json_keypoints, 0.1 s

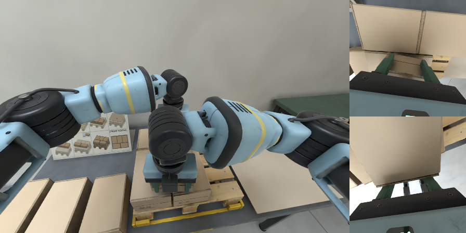R 360 17 253, 0 -1 -100, 3 -100 1, 70. L 572 24 255, 2 1 -100, 2 -100 -1, 70. Base. Camera 206 3 612, 80 3 -60, 4 -100 0
{"right": {"points": [359.9, 18.9, 373.1, 358.5, 62.5, 252.5, 361.0, -27.7, 253.7]}, "left": {"points": [570.1, 23.1, 375.3, 573.2, -21.2, 255.1, 571.2, 68.9, 255.6]}, "base": [0.0, 0.0, 0.000]}

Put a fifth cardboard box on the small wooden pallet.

{"right": {"points": [367.8, 18.8, 376.8, 367.8, 62.9, 256.5, 370.0, -27.1, 257.2]}, "left": {"points": [561.5, 20.5, 377.2, 563.1, -24.6, 257.2, 562.5, 65.4, 257.2]}, "base": [-0.8, -24.3, -0.045]}
